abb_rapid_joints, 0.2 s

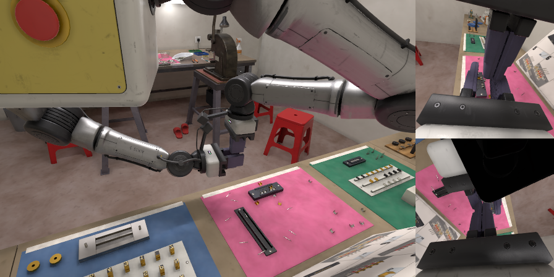R joints -29 64 -13 139 41 -82 -50, 211 -342 195, 0 0 -100, 99 14 0, 0. L joints 30 -13 -107 66 -103 -25 140, 216 -348 160, 15 -99 0, -99 -15 0, 24. Torso joints 546. Base. Camera -339 -189 554, 86 -11 -51, -10 -99 3
T_ROB_R: MoveAbsJ [-28.9,63.6,-13.1,138.8,41.0,-82.3,-49.8], vmax, fine, tool0;
T_ROB_R: g_MoveTo 0.0;
T_ROB_L: MoveAbsJ [30.5,-12.8,-107.4,65.7,-102.8,-24.9,140.1], vmax, fine, tool0;
T_ROB_L: g_MoveTo 23.8;
Set_torso [545.5];
Set_base [0.0,0.0,0.0];

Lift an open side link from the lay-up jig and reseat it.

T_ROB_R: MoveAbsJ [-28.5,63.1,-13.8,138.8,40.5,-82.6,-49.7], vmax, fine, tool0;
